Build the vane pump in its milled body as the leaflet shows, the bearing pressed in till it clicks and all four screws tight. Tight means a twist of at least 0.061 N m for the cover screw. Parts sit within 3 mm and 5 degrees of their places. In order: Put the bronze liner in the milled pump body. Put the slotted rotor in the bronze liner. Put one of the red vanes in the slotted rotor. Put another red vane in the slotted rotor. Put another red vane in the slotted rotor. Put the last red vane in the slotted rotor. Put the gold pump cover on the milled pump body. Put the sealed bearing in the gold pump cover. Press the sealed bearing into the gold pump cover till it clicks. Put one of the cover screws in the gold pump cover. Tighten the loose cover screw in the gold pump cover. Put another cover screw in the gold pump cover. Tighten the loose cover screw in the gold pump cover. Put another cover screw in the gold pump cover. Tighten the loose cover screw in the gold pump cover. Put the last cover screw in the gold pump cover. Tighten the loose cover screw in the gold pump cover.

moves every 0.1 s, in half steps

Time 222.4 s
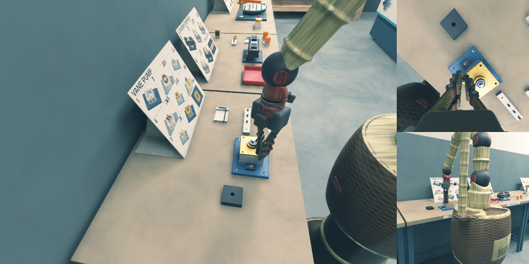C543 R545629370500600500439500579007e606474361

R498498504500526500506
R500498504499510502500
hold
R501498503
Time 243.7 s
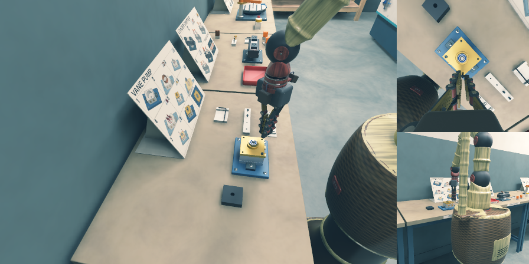C543 R551623389500600500440500580007e613472368

hold
hold
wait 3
R501498503
hold
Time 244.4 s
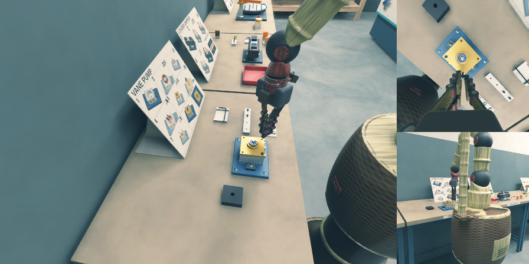C543 R551623389500600500440500580007e613472368

hold
hold
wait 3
R504504500
R504510500
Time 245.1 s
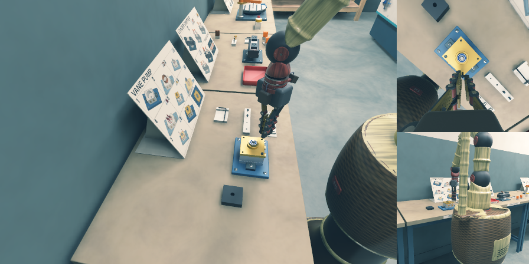C543 R552624389500600500440500580007e612472368

R502512501
R500510500
R502510501
R504510502
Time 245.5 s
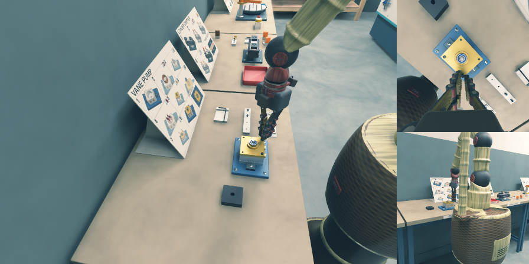C543 R551627389500600500440500580007e610473369

R504510502
R503508499
R503504499502500501500
hold
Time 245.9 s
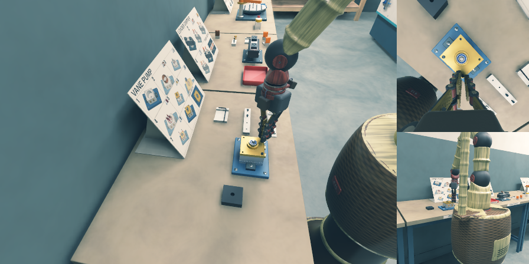C543 R551629389500600500440500580007e609474369

hold
hold
R504500500500502500500
R504500500500518500500
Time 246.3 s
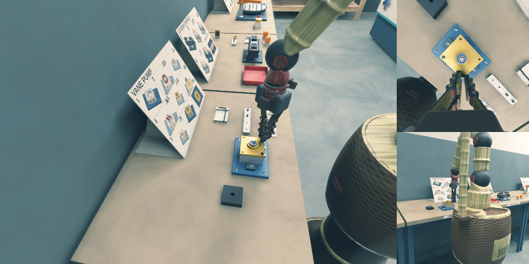C543 R551629389499600500440499580007e609474369

R505500498500536500500
R505500498498558499500
R504500495498576499500
R504500495500586500500
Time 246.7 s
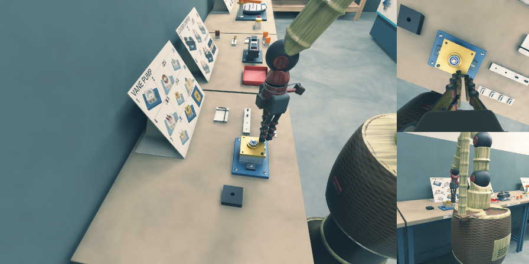C543 R552629389500600500483500599007e609474369

R504498495500588500500
R502498494498586499500
R502498494497586501500
R502498496499586502500
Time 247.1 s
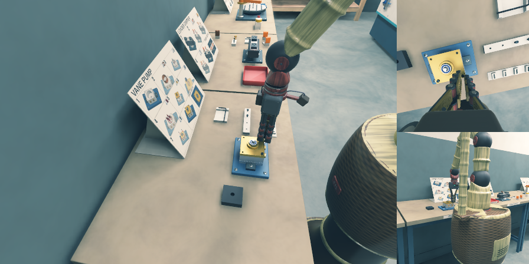C543 R552629388500600500545500589007e609474368

R502498496500582500500
R501498498498568499500
R501498498498550499510
R503498499500528500506
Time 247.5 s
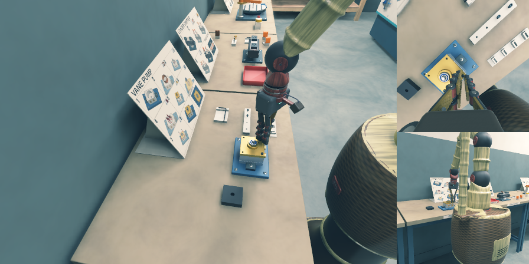C543 R551629387500600500579500561007e609474368

hold
hold
hold
hold
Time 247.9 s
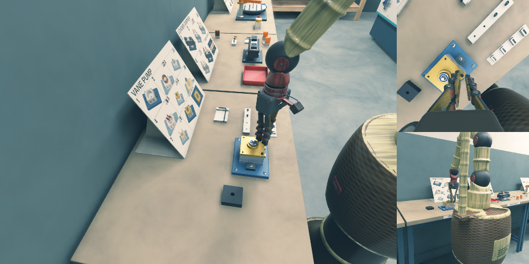C543 R551629387500600500580500560013e609474368

hold
hold
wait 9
R487498512
R476496516
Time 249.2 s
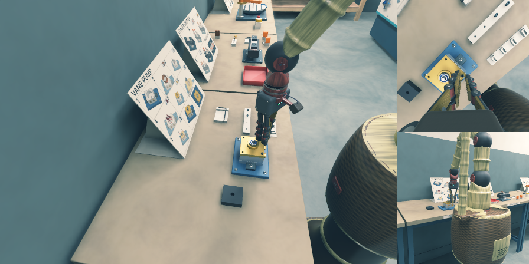C543 R550629387500600500580500560013e608474368

R490496503
R511496483
R529496477
R534496481
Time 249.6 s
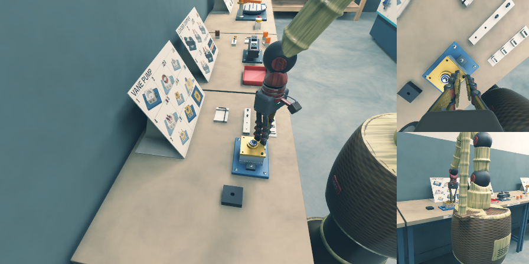C543 R550629387501600501580499560013e609474367

R513496505
R488498530
R476498544
R474498543
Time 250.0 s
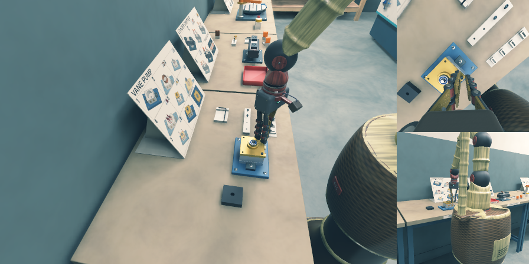C543 R550629389500600500580500560014e608475369

R482498517
R495498485
R512496466
R524496462
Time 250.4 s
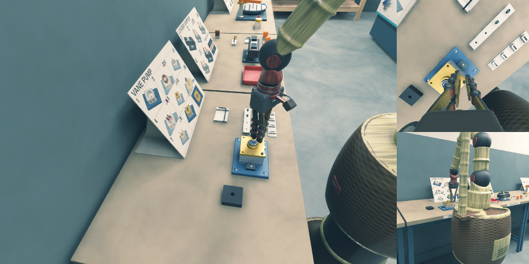C543 R548629389500600500580500560014e607475369

R534498470
R531498487
R511498511
R488498530
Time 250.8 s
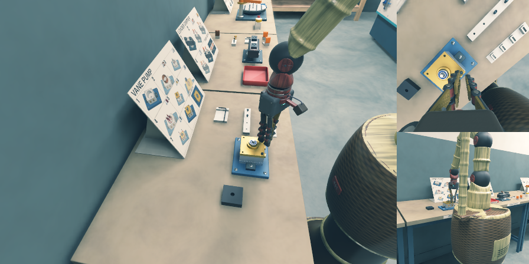C543 R553629386500600501580500560014e610474367

R476498544
R473496545
R481496516
R495500485
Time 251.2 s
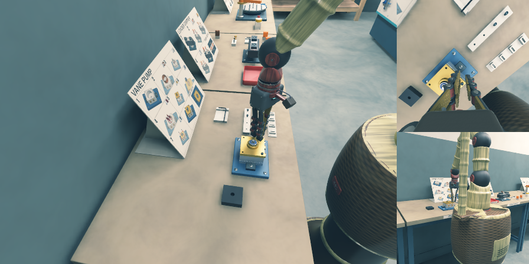C543 R548629392500600499580500560013e607475371

R512498466
R523496464
R537498467
R534498479
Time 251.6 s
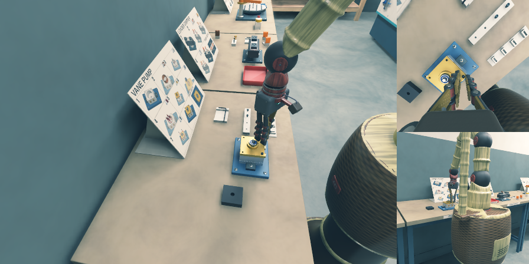C543 R550629387500600501580499560013e610474367

R511498509
R487498532
R475498546
R473498545
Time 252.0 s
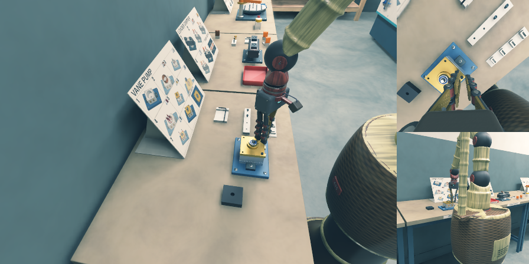C543 R550629389500600500580500560014e608475369

R482496517
R496498483
R510496465
R523496464
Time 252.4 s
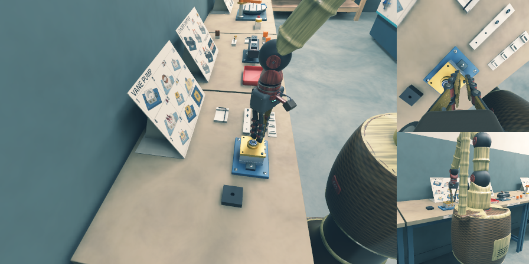C543 R548629389500600501580500560015e607475369

R534498470
R532498485
R511498511
R487496532
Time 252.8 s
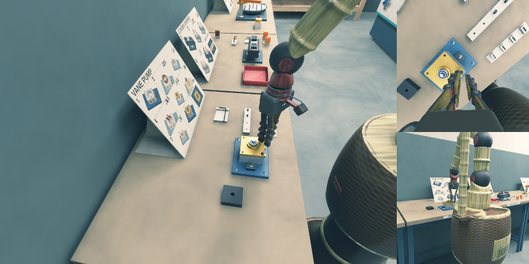C543 R553629386500600501580500560014e610474367

R476498544
R474498543
R482498517
R495498485
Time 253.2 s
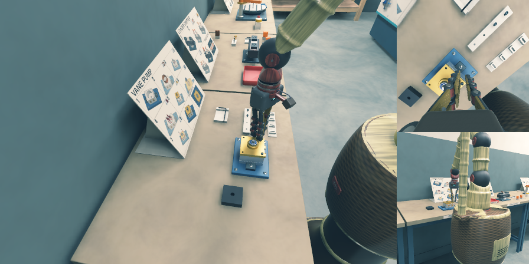C543 R548629392500600500580500560013e607475371

R510496465
R523496464
R534498470
R533498483
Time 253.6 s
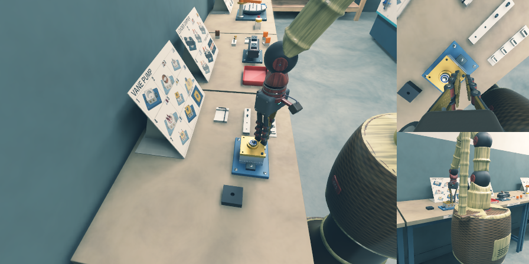C543 R552629386500600501580499560013e609474367

R511496509
R487496532
R475498546
R473498545
